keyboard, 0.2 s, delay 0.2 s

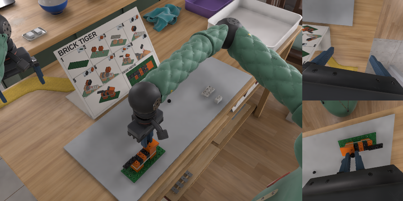R -27 724 481, 0 100 0, -67 0 -74, 15. L -402 563 569, 0 100 0, -76 0 -64, 110. Camera 829, -1 74 67, 100 2 0

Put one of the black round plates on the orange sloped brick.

R> w1 x8 L> w1
